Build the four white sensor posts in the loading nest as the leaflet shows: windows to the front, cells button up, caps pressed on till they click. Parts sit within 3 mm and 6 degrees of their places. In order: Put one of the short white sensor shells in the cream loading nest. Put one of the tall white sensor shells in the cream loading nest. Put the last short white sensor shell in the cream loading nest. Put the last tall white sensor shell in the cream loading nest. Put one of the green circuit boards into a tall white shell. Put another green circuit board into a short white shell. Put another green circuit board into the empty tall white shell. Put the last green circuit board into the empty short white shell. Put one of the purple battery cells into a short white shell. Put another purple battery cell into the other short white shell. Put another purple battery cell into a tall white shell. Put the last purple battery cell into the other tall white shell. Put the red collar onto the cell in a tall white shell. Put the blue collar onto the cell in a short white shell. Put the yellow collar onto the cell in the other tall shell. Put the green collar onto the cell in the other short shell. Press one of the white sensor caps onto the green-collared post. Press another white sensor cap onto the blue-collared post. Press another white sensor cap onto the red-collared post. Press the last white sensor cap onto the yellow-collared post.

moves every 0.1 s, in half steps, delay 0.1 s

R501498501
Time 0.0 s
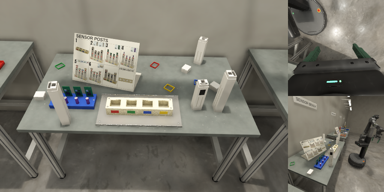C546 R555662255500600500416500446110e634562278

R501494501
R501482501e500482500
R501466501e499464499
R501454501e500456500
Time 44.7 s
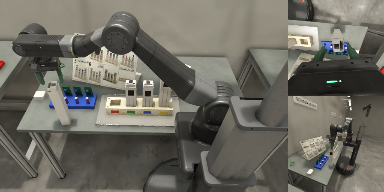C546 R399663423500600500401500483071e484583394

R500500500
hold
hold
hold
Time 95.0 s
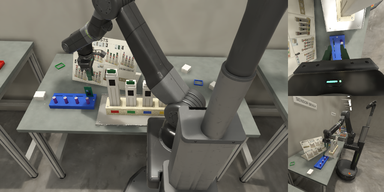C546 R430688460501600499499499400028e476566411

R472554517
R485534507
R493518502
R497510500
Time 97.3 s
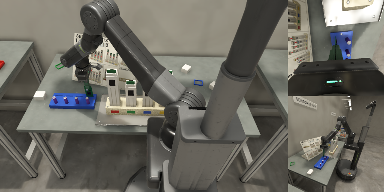C546 R423707464500600500499500400001e465581418

R520444508
R547436518500500497500
R574432527
R591426535500500494500
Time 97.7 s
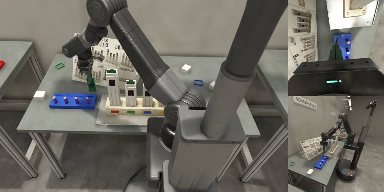C546 R430694467501600500499500400001e472573417

R602424535501500493500
R605424524501500493500
R605426507498500493500
R607428493500500492500
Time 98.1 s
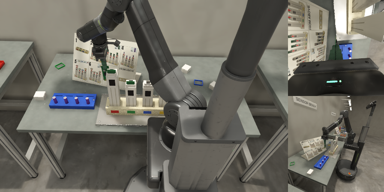C546 R452678473505600500499500400001e488560416

R610430484500500492500
R610428473500500492500
R606426463500500492500
R597424446500500492500
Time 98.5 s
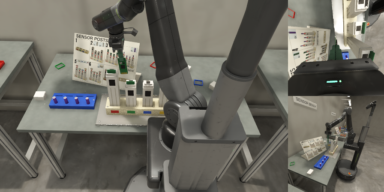C546 R476662469511599500499500400001e504548408

R590428434500500492500
R580444432
R571466435500500494500
R560496438498500493500
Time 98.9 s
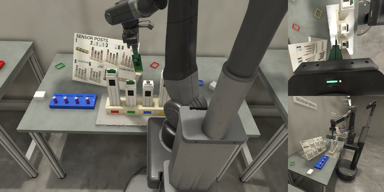C546 R495648455515599500499500400001e522539391

R547518443498500493500
R533522454
R521518467
R514514480
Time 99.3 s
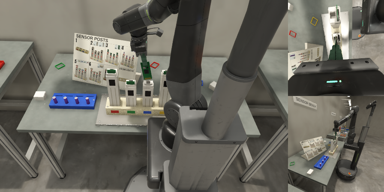C546 R504652444518598500499500400001e529537382

R508508489
R503502494
hold
hold
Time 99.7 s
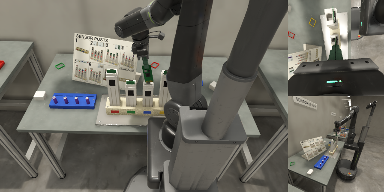C546 R505653442519598500499500400001e530536381

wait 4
R500500500501500499500
hold
hold
hold
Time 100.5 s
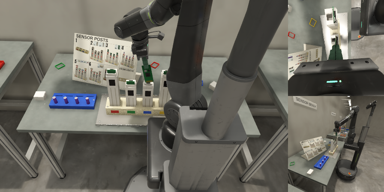C546 R505653442519598500499500400001e530537381

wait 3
R500502497
R499506496
R497508494
R497508497
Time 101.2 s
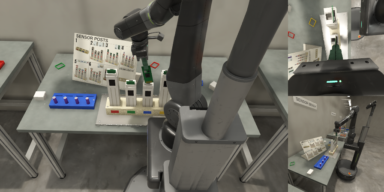C546 R504654441519598500499500400001e530537381

R500510500
R503510500
R501508501
R500506506
